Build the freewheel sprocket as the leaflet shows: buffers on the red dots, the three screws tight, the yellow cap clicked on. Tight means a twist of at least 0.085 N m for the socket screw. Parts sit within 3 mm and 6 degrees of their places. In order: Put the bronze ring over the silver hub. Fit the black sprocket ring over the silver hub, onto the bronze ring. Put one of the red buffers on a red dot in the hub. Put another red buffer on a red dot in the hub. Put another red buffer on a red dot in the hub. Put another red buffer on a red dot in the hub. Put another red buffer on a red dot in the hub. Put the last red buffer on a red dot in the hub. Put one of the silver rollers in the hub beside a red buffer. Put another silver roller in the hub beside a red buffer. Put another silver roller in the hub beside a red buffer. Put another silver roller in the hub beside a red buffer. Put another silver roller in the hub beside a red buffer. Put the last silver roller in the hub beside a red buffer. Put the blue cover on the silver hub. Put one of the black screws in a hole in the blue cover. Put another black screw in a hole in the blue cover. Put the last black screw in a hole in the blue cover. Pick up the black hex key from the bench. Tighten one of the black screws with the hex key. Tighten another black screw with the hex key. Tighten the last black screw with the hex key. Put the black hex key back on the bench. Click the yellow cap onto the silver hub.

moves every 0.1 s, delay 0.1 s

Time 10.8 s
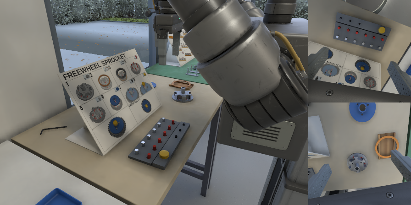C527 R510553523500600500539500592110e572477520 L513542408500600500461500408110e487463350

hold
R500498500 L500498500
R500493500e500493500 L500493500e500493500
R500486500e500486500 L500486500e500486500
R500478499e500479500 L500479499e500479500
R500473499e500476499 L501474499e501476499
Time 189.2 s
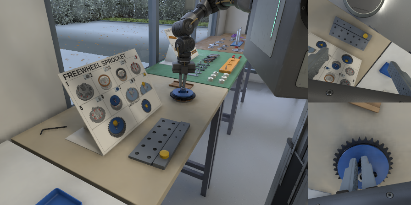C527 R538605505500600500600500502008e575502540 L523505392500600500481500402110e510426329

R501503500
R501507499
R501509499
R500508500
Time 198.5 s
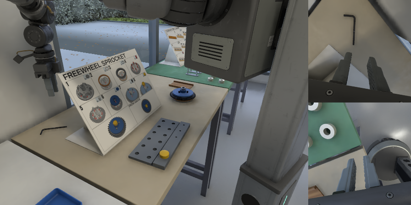C527 R608598533500600500578500437015e661498534 L404582432500600500492500600030e421488379

L488541485500491500500
L493532492500495501500
L497525497
L499514499
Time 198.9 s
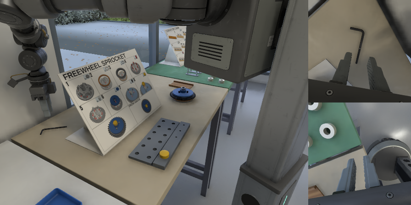C527 R608598532500600500578500437015e661498534 L398601425501600500478500597030e421499378

hold
L500500500
hold
hold
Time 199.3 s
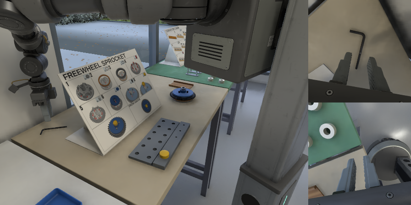C527 R608598532500600500578500437015e661498534 L397605424500600500478500597030e421501379

hold
L508508502500499500500
L516517504
L524525506
L524525507
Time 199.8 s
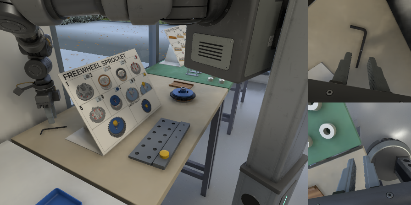C527 R608598532500600500578500437015e661498534 L401609426500600500477500597030e421503379

L518523505
L510519503
L503511501
hold
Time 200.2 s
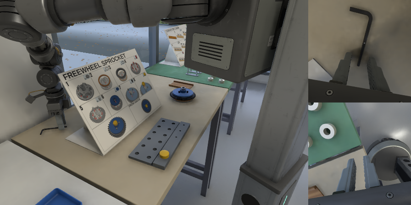C527 R608598532500600500578500437015e661498534 L407617427500600500477500597030e422508382

L500500500
L501500499501500500470
hold
hold
